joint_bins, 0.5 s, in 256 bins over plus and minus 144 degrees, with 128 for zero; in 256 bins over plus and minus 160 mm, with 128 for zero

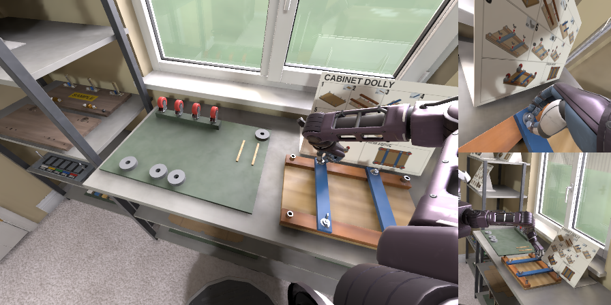R joints 111 64 -142 102 63 -81 138, 427 -438 64, 2 -1 -100, -5 -100 0, 13, tips 3 27 103, 19 53 105, 6 53 106, -8 34 53, -18 33 48. Torso joints 582. Base. Head -15 49. Camera 124 -24 560, 64 -17 -75, -26 -97 0

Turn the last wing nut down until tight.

129 124 125 125 134 128 133 33 129 127 128 128 127 128 128 128 128 128 128 128 129 128 127 128 128 128 128 128 128
